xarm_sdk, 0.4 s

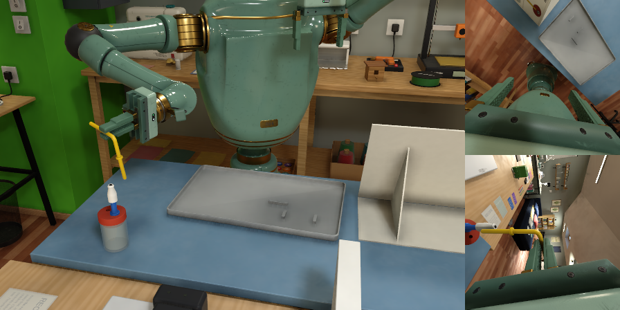R 503 -489 1079, 57 -82 -9, 19 3 98, 6. L 342 59 1194, 0 0 -100, 0 -100 0, 110. Base. Camera 1391 -465 1421, -87 24 -43, 27 96 -1
right.set_servo_cartesian([503.2, -489.4, 1079.4, 95.0, 9.8, 35.7])
right.set_gripper_position(50)
left.set_servo_cartesian([342.5, 58.7, 1194.5, 180.0, 0.1, 0.0])
left.set_gripper_position(850)
base.move(0.0, 0.0, 0.0)

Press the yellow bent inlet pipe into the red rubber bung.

right.set_servo_cartesian([503.3, -523.8, 1030.0, 89.9, 13.2, 38.2])
right.set_gripper_position(0)
left.set_servo_cartesian([342.6, 58.9, 1194.0, 180.0, 0.1, 0.1])
base.move(-0.2, 0.0, 0.0)
